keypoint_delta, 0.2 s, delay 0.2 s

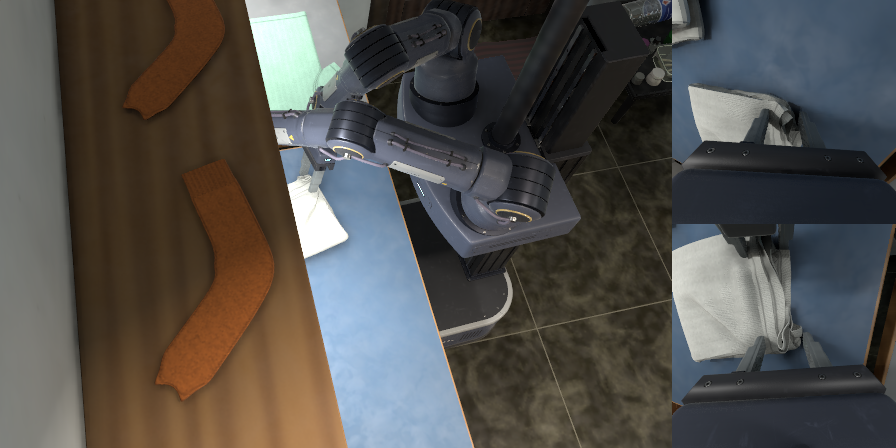R 28 1426 819, -18 92 -34, -36 26 90, 54. L -87 1428 754, 12 94 -30, -36 33 87, 42. Base. Camera 1450, 6 90 44, 100 -7 0

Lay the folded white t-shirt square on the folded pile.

R500508497507491491511499480 L500506498507496487502496498 B500500500
